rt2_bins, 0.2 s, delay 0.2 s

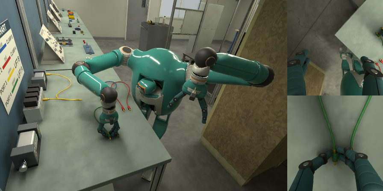R 490 -56 17, 0 0 -100, -80 59 0, 12, tips 0 -17 146, 12 11 147, -12 14 147. L 398 269 244, 0 0 -100, 0 -100 0, 126, tips 0 75 145, 12 -74 147, -12 -74 147. Base. Camera 963 285 629, -79 -31 -53, -43 90 12

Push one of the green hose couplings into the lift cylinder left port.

0 128 128 128 128 128 128 255 128 133 125 128 123 125 128 124 126 128 128 128 128 128 128 0 128 128 128 128 128 128 128 128 128 128 128 128
